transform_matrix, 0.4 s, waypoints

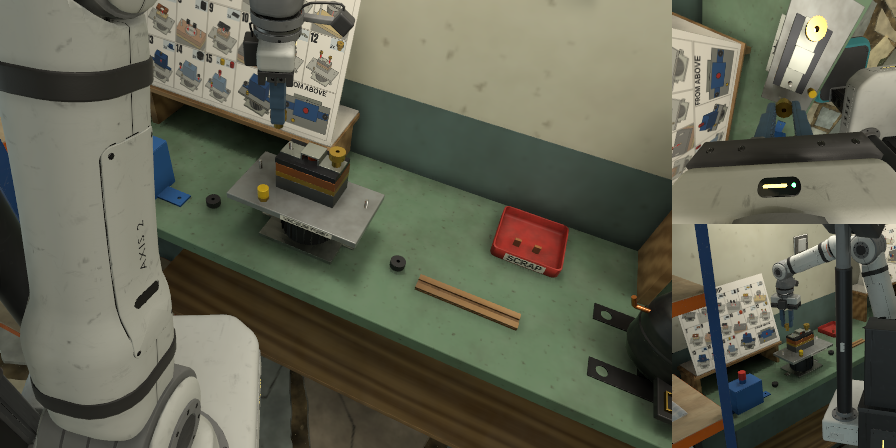R 198 444 227, 0 0 -100, -5 -100 0, 23. Base. Camera 206 -188 648, 11 68 -72, 99 -8 8
matrix: 0.999 -0.051 -0.003 0.198 -0.051 -0.999 0.003 0.444 -0.003 -0.003 -1.000 0.227; gripper: 0.023
base: 0.000 0.000 0.000

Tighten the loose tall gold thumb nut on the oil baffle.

matrix: 0.955 0.296 -0.003 0.218 0.297 -0.955 0.002 0.429 -0.002 -0.003 -1.000 0.225; gripper: 0.018
